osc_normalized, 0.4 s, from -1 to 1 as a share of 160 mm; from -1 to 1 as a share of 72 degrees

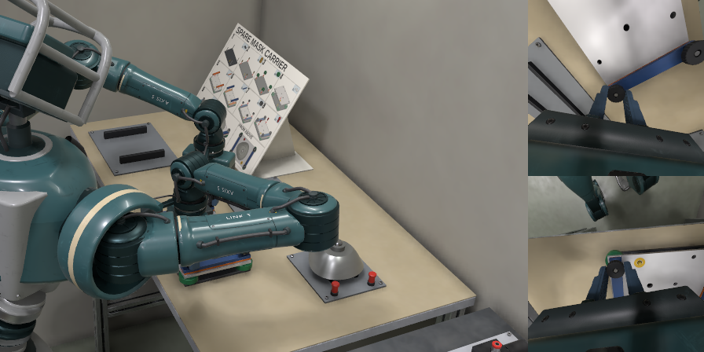R 316 -111 59, 1 0 -100, 26 97 0, 29. L 507 25 60, 0 0 -100, -39 92 0, 28. Base. Camera -585 -1004 1002, 68 54 -50, 65 -76 6

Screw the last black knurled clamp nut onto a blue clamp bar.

[-0.009, -0.010, -0.001, 0.001, -0.004, -0.662, 1.00, 0.001, -0.003, -0.001, 0.003, 0.002, -0.689, 0.99, 0.000, 0.000, 0.000]
